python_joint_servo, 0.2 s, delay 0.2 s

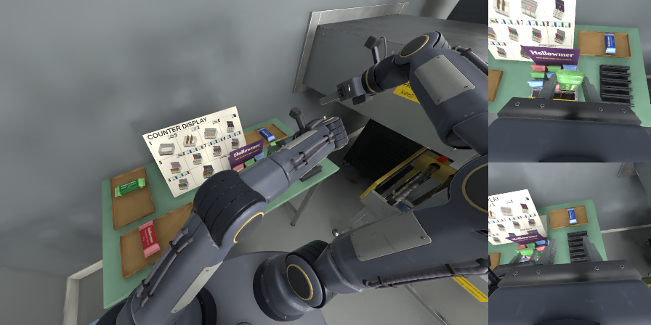R joints -9 -4 -34 77 12 64 -46, 464 -441 1266, 69 16 -71, 20 -98 -2, 52. L joints -70 68 -9 43 -45 84 84, 446 -266 1112, 66 24 -71, 27 -96 -7, 49. Torso joints 522. Base. Camera 47 -24 1533, 64 -18 -75, -27 -96 0
right.servo_j([-0.153, -0.065, -0.594, 1.343, 0.203, 1.116, -0.810])
right.gripper.move(0.052)
left.servo_j([-1.220, 1.194, -0.150, 0.758, -0.780, 1.471, 1.459])
left.gripper.move(0.049)
torso.move(0.522)
base.move(0.000, 0.000, 0.000)

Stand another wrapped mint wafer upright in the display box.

left.servo_j([-1.212, 1.221, -0.159, 0.817, -0.786, 1.408, 1.508])
left.gripper.move(0.039)
